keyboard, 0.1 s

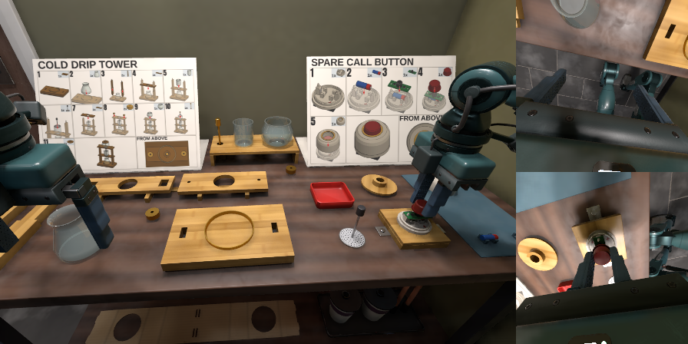R 306 293 333, 0 100 0, 4 0 -100, 26. L -254 234 201, 0 100 0, 100 0 5, 110. Base. Camera 366, 0 56 83, 100 0 0

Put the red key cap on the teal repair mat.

R> x5
